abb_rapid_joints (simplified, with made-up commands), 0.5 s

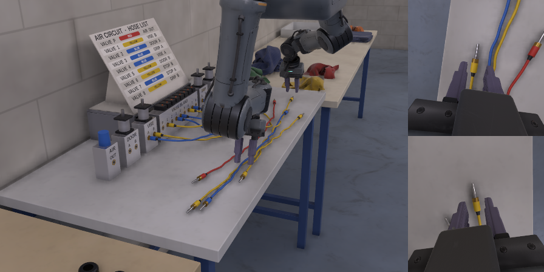R joints -15 29 51 67 -33 -59 72, 198 -766 58, 2 -34 -94, -100 -6 0, 30. L joints 8 8 -86 94 24 -108 152, 150 -13 56, -1 34 -94, 100 3 0, 30. Torso joints 653. Base. Camera -253 1106 625, 40 -83 -38, -91 -42 -3
T_ROB_R: MoveAbsJ [-15.1,28.5,50.8,67.2,-33.3,-58.9,72.3], v10, fine, tool0;
T_ROB_R: g_MoveTo 29.6;
T_ROB_L: MoveAbsJ [8.0,8.3,-86.2,94.2,24.4,-108.2,151.6], v10, fine, tool0;
T_ROB_L: g_MoveTo 29.6;
Set_torso [653.3];
Set_base [0.0,0.0,0.0];

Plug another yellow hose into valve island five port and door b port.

T_ROB_R: MoveAbsJ [-15.3,28.0,47.9,65.9,-30.2,-56.8,71.9], v50, fine, tool0;
T_ROB_L: MoveAbsJ [7.1,7.0,-85.8,90.0,24.6,-105.0,151.2], v40, fine, tool0;
Set_base [0.1,0.0,0.0];
